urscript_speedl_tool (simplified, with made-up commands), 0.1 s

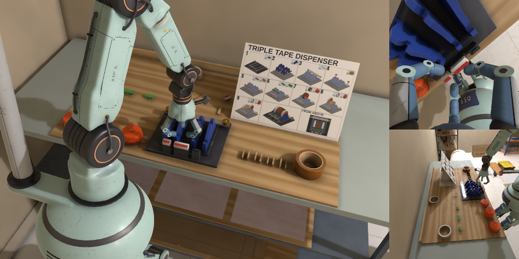R -13 915 939, 0 100 1, -5 1 -100, 40, tips 0 -28 132, 24 14 133, -24 14 133. Base. Camera 1035, 2 69 72, 100 -3 0

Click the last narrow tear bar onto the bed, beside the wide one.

speedl(in_tool([0.014, -0.054, -0.040, 0.00, 0.00, -0.69]), a=5)
rq_move(183)
set_thumb([0.000, 0.000, 0.000])
set_index([0.000, 0.000, 0.000])
set_middle([0.000, 0.000, 0.000])
set_base([0.000, 0.000, 0.00])
